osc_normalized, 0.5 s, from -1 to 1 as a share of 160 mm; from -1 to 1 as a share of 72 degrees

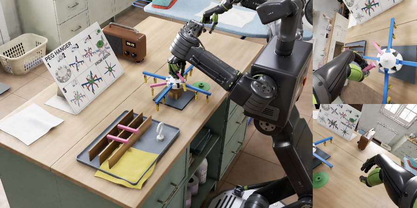R 486 -380 221, 0 26 -97, 99 12 3, 15, tips 15 31 125, 24 62 125, 6 62 125, -10 41 66, -21 39 59. L 451 3 170, -30 9 -95, -71 -69 16, 6, tips 15 -36 124, 23 -58 125, 6 -57 125, -10 -43 56, -22 -41 51. Base. Camera -228 1393 1162, 40 -69 -60, -87 -50 0

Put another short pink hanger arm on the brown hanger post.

[0.000, 0.003, 0.001, 0.000, 0.000, 0.000, 0.68, 0.000, 0.000, 0.000, 0.000, 0.000, 0.000, 0.000, 0.000, 0.000, 0.000, 0.000, 0.000, 0.000, 0.000, 0.000, -0.005, -0.014, -0.180, -0.004, 0.004, 0.022, 1.00, -0.008, -0.001, 0.002, 0.000, 0.000, 0.000, 0.000, 0.000, 0.000, 0.000, 0.000, 0.000, 0.000, 0.000, 0.000, 0.000, 0.000, 0.000]
